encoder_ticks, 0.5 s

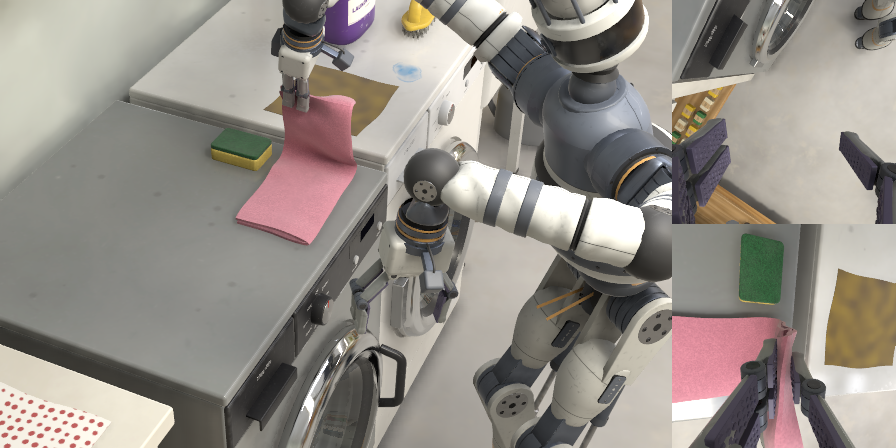R joints 150 42 59 93 -71 -107 79, 401 -311 155, -6 -33 -94, -62 -72 29, 10. L joints 145 45 67 89 -65 -90 -58, 450 242 147, 11 -5 -99, -98 14 -12, 100. Torso joints 414. Camera 920 1227 1161, -28 -73 -62, -94 35 1
3759,2527,2723,3105,1244,836,2952,10,3693,2557,2815,3064,1306,1024,1389,100,414

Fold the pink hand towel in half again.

3745,2499,2720,3079,1245,840,2949,5,3692,2557,2815,3063,1307,1024,1388,100,414
